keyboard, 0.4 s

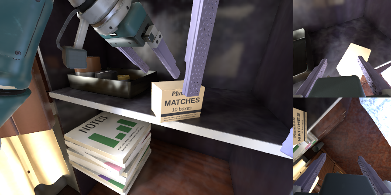R 66 38 92, -4 100 1, 32 2 -95, 80. L 27 41 284, 53 63 57, 73 1 -69, 76. Camera 148, 0 36 93, 100 0 0

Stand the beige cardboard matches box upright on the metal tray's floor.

L> d5 s15 k3 e9 j2 z4
